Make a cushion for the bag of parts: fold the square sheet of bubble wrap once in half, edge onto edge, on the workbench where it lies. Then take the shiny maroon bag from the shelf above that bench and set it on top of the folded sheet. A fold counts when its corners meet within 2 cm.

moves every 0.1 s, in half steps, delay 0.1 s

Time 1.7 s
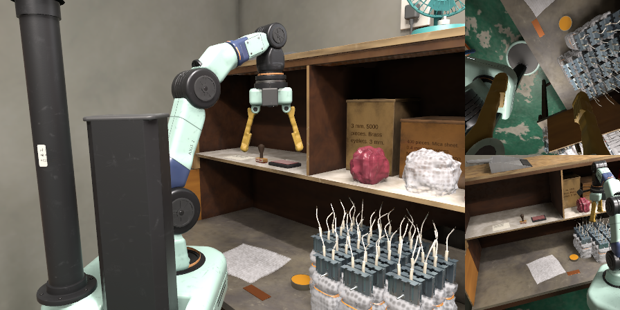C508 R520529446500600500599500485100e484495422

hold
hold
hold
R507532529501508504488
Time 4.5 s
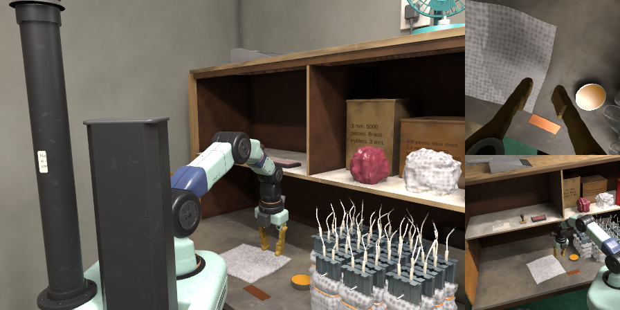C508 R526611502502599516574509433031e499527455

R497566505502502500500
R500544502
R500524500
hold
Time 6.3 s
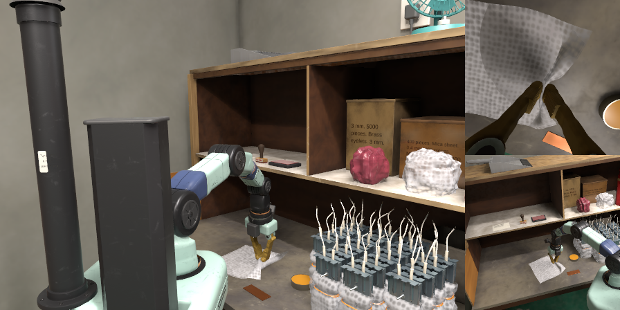C508 R518617510504599516574508433003e495535461

R446500551510500512500
R444502551513498514500
R444502551513498514500
R448502546513500514500
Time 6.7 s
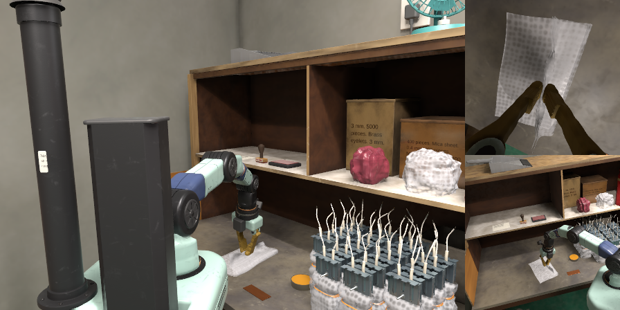C508 R506617520497598522573517434003e491539464

R467502531
R488500512505500505500
hold
hold
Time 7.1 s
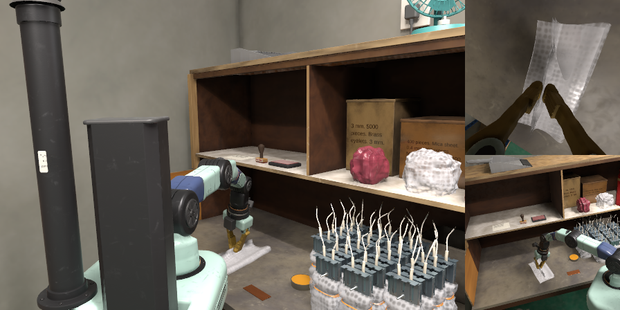C508 R499617527491596527571525435003e489544465

hold
hold
hold
hold
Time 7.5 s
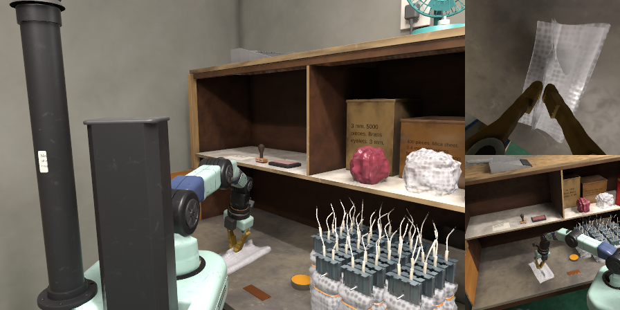C508 R499617527490596527571526435003e489543465

hold
hold
hold
hold
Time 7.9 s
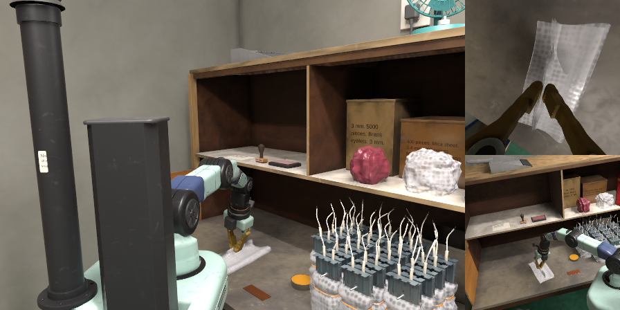C508 R499617527490596527571526435003e489543465

R493508505
R488516510500500500531
R491514508
hold
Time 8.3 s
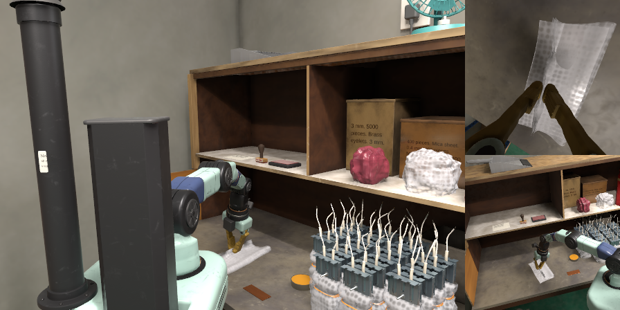C508 R498618528490596527571526435003e488546466

hold
hold
hold
hold
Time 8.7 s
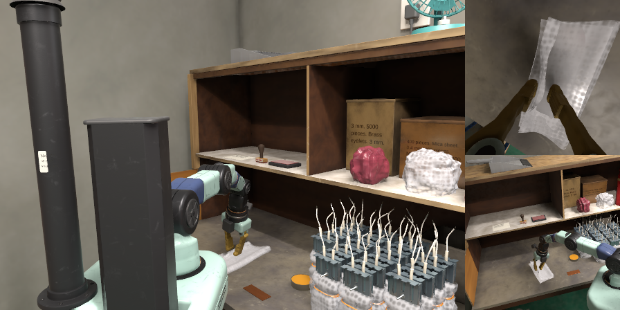C508 R498619528490596527571526435030e488547466

hold
R500496500
R500474500
R501450496500500500519
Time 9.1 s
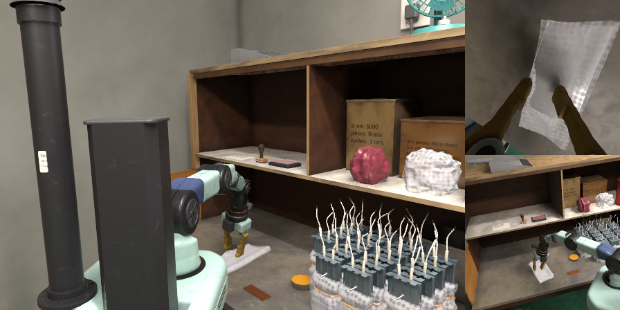C508 R498619528490596527571526435034e488547466

R506436477
R512432455500500500540
R515430438500500500540
R515436436498500500540
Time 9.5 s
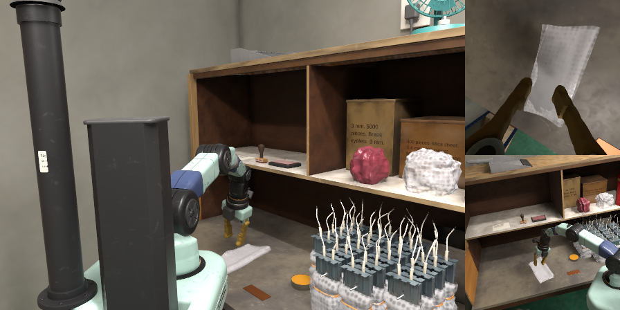C508 R499607524491596528571526435034e488532462

R510460457498500500537
hold
hold
R500502500
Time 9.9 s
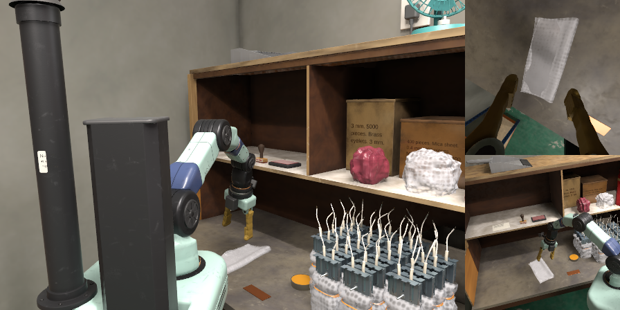C508 R501598515491595528571526435075e489520456

hold
hold
hold
hold
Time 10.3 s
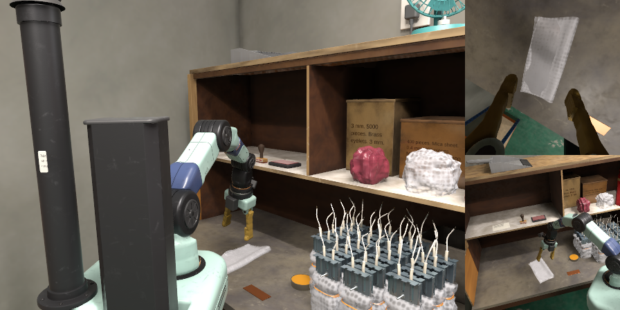C508 R501598515490596528571526435075e489520456

R531468482501502496505
R562436464502506489511
R577420453501508486500
R576422451501508486516
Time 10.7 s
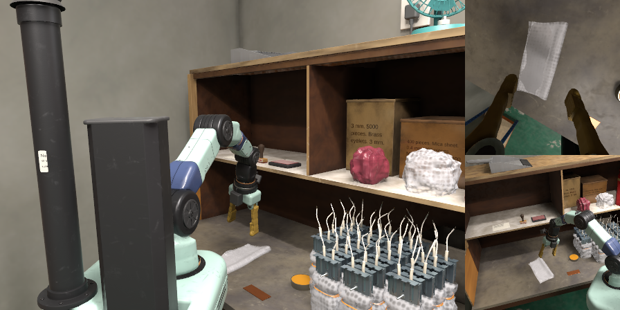C508 R507592511494596529571524434075e490515452

R574422452503510483500
R574422450505512481506
R574420450505512481500
R574420448505510481503
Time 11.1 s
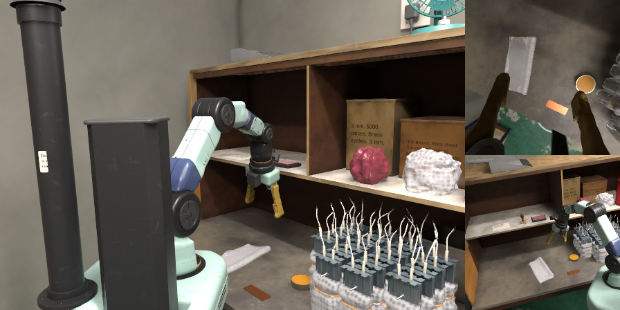C508 R522575501507595532568519429097e490507442

R573420446506512479500
R571422446506514477500
R571420444505514475500
R571420444507514474500
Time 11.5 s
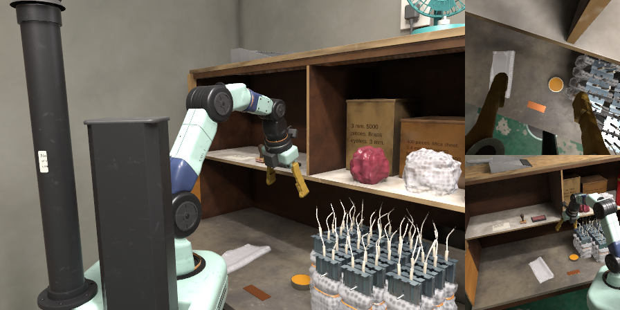C508 R537559490523591535565513425100e489501433

R571420444507514474500
R571418444507516472500
R573418444509518472500
R573416446509518470500
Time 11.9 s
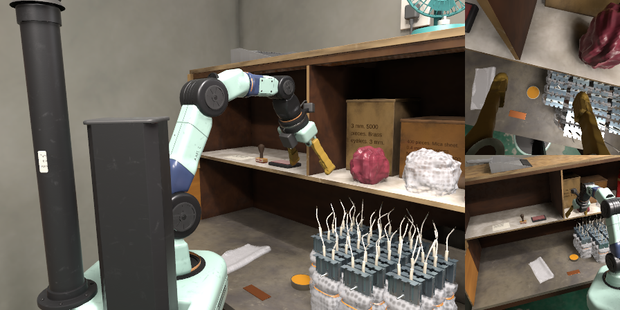C508 R551542478542583537558506419100e487499426

R571416446509518470500
R568420449509516470500
R545448467506510479500
hold
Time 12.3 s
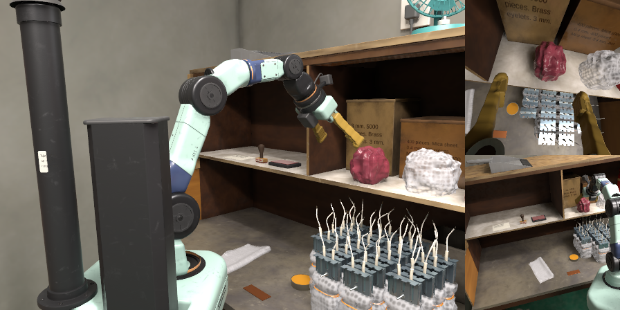C508 R566525467562570536549501413100e487498422

R504496499
R500500500500502498500
hold
hold
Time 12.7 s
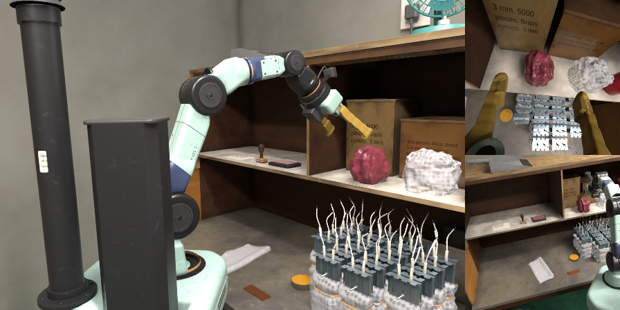C508 R568522466565567535548500412100e486498422

hold
R524524518
R547550534500498500500
R558562540
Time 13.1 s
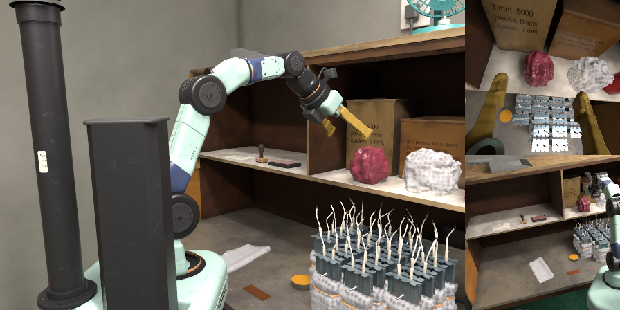C508 R569524467566567535547500412100e488498423

R556556536
R548550530
R541544525
R537538522
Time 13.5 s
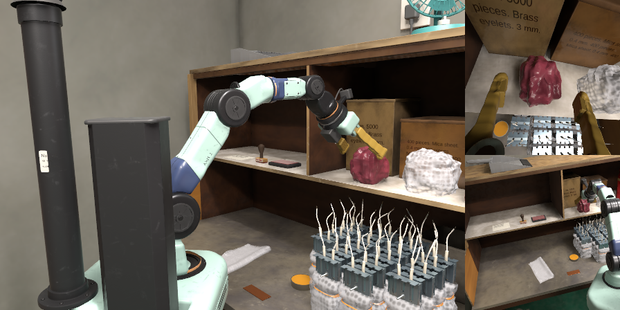C508 R581536474565567535548500412100e498505429

R532532518
R520518510
hold
hold
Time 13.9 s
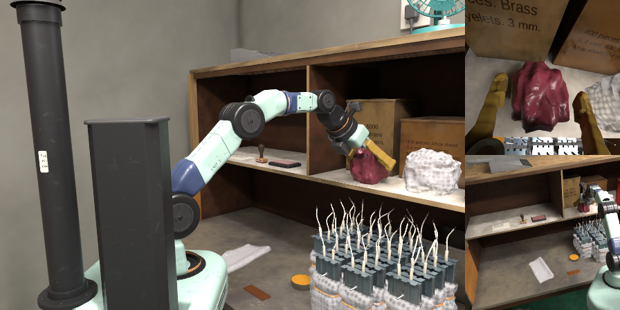C508 R587543478565567535548500412100e504511432

R498500500500500500460
R500500500500500500460
R500500500500500500460
R500500500500500500460
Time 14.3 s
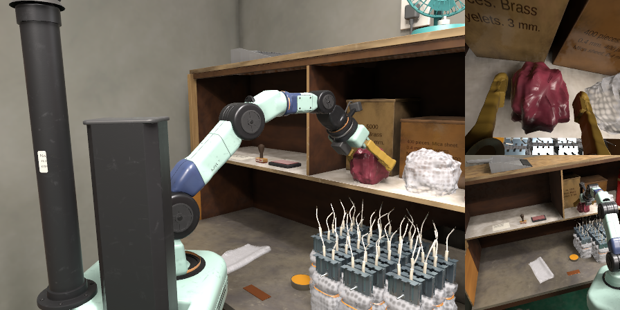C508 R587543478565567536548500412096e504511432

R500500500500500500460
R500500500500500500490
R500500500500500500490
R500502500500500500490
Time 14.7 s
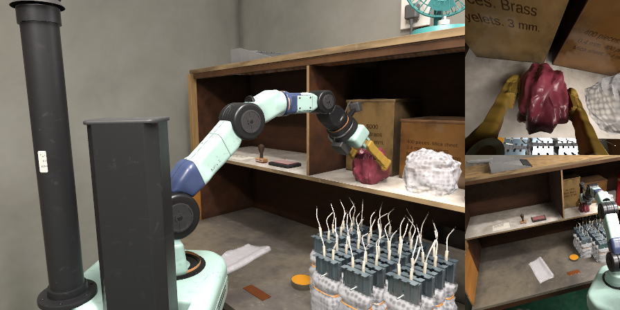C508 R587542478565567536548500412066e504511432

R502502500500500500490
R502500500500500500490
R500500500500500500490
R500500500500500500490
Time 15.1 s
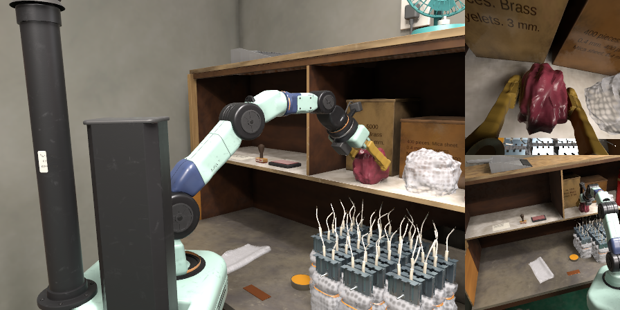C508 R587543477565567536548500412063e504511432

R500500500500500500490
R500500500500500500490
R500500500500500500490
R500500500500500500490
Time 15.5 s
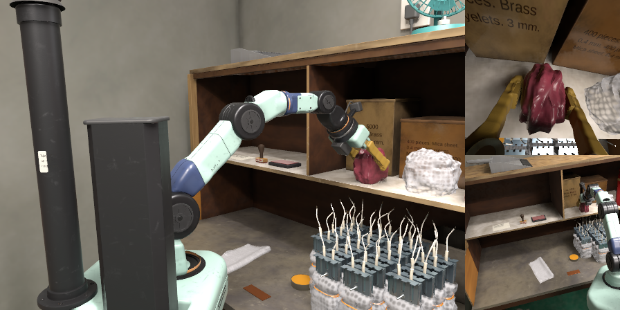C508 R587543477565567536548500412058e504510432

R500500500500500500490
R500500500500500500490
R500500500500500500490
R500500500500500500490
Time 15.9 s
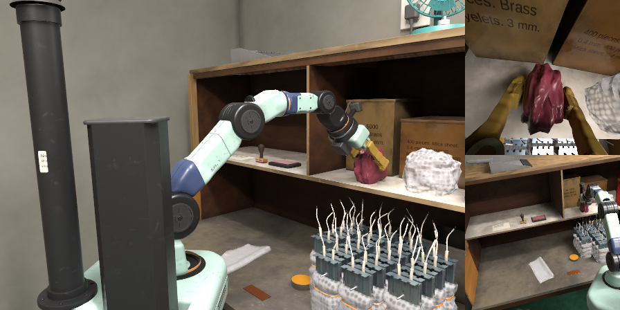C508 R587543477565567536548500412053e504510432

R500500500500500500490
R498496498
R482474489
R466452482
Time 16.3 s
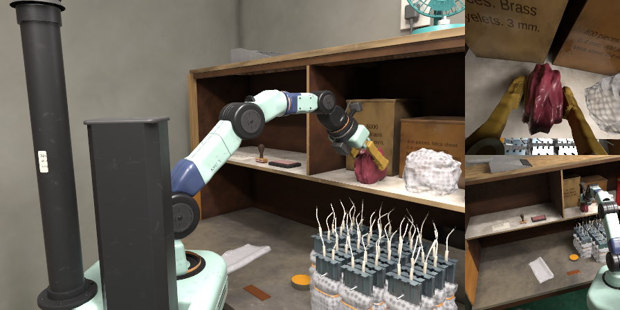C508 R587542477565567536548500412051e504510432

R471462485
R487484494
R500500500
hold
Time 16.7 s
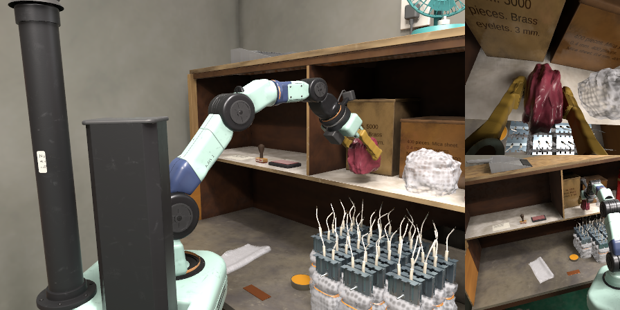C508 R582535475565567536548500412051e500506430

hold
R463494499500508500500
R427490499498514500500
R407492501498516500500
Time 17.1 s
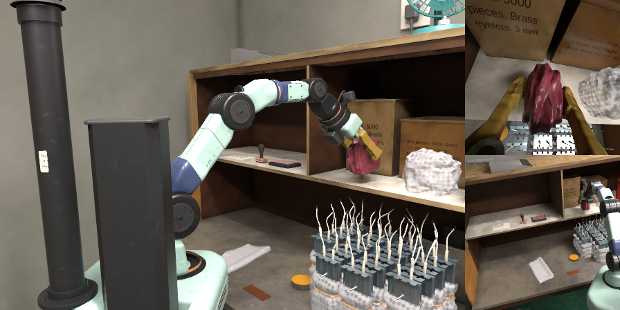C508 R580536475566567535546500411051e497504429

R407502503500514502500
R410514507500510502500
R410522511
R412530520
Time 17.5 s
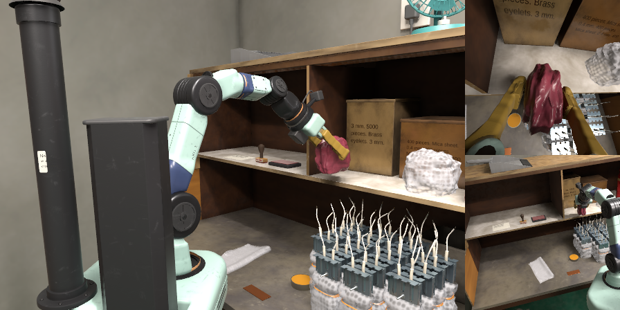C508 R561536476569566528537500407051e483497425

R414538530
R417546546500498502500
R422552559500494502500
R428558570501492504500
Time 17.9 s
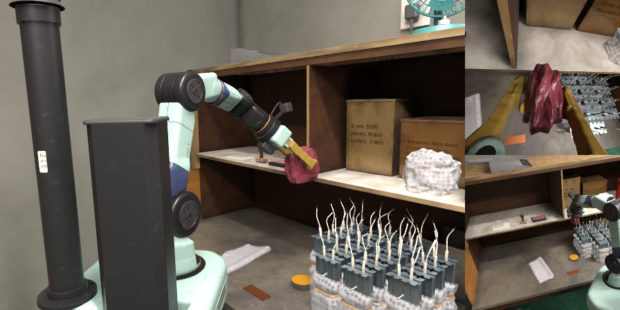C508 R543543482570566527537499407051e476496423

R432562574501490504500
R435564575500490502500
R437566575500490502500
R440570572500492502500
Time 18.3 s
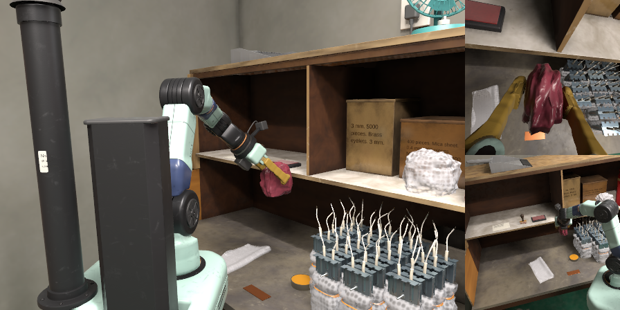C508 R529555497568567531542499409051e476498433

R442574570500492502500
R443576568502492502500
R445578565502492502500
R448584561502492500500
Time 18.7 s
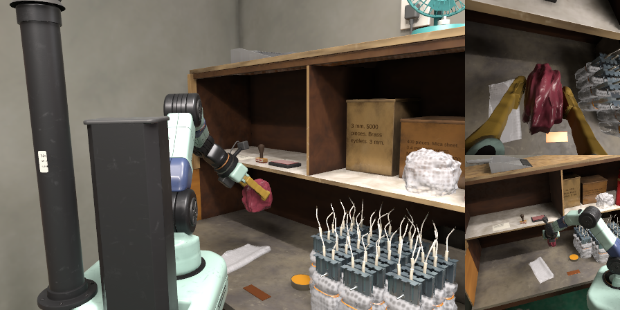C508 R517570511566567534546499411051e474506447

R451588556502492500500
R458592547
R466594537
R478590522500500502500
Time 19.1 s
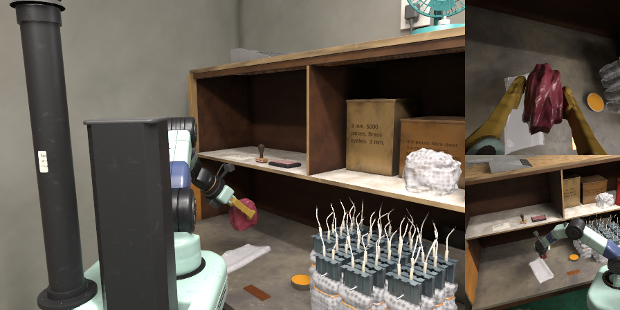C508 R507588523565566536549499413051e470520460

R488576512500502502500
R495546505
hold
hold
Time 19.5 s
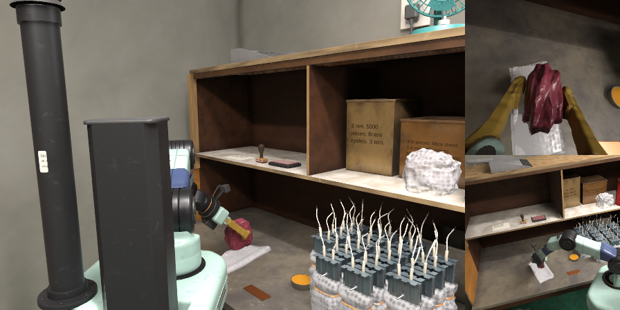C508 R504604526565567536548500412051e468532466

hold
R500500500
R500508500
R500522500
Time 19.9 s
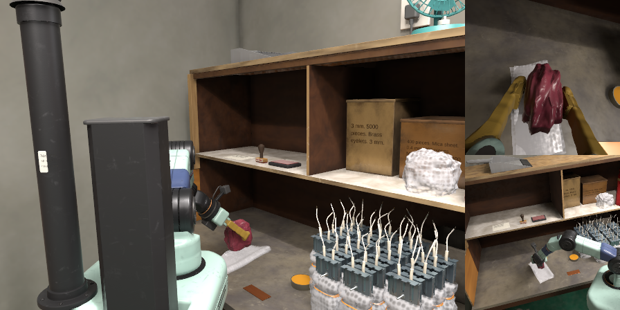C508 R504604526565567536548500412051e468532466

R500532500
R500536500
R500528500
hold
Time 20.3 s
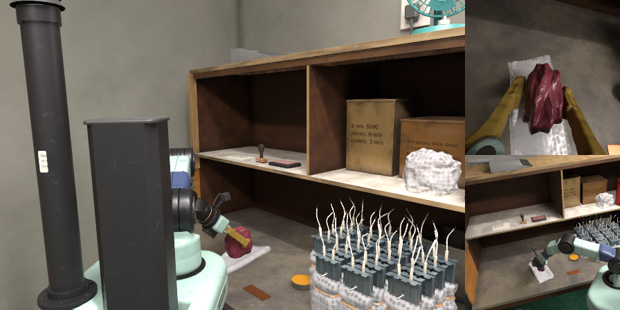C508 R504611526565567536548500412051e468536467

hold
R500500498
hold
R500500500
R500500500500500500540
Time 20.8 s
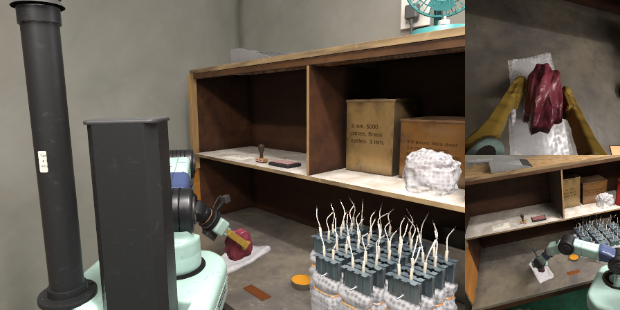C508 R504611526565567536548500413051e468538467

R500500500500500500540
R500500500500500500540
R500500500500500500540
R500500500500500500525
hold
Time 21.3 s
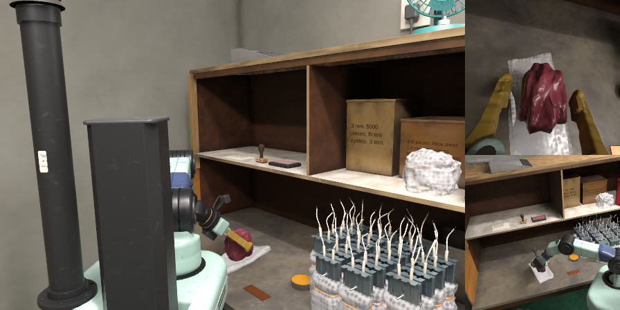C508 R504611526565567536548500413094e468538467

R500496500
R495472497
R488444492
R484424491
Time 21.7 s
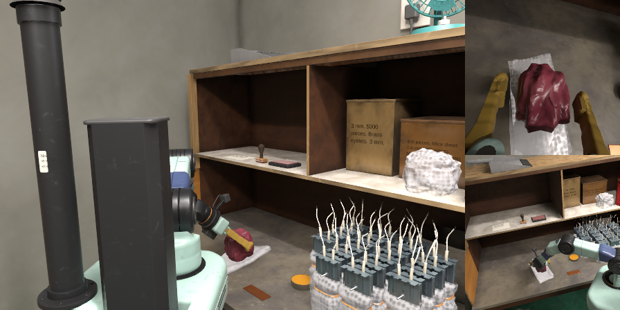C508 R504609526565567536548500413100e468536467

R486414490
R488406492
R489408494
R493440495
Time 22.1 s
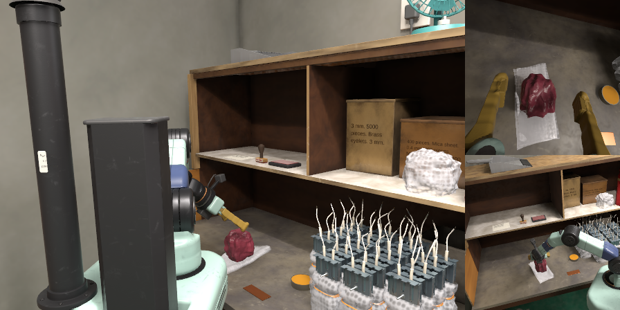C508 R500592524565567537549500413100e466523461

hold
hold
hold
hold
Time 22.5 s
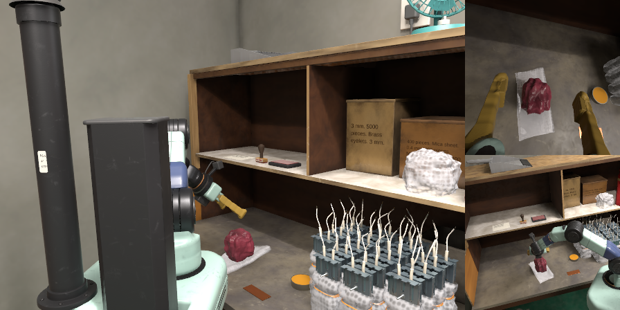C508 R499584524565567536549500413100e466519459

hold
hold
hold
hold
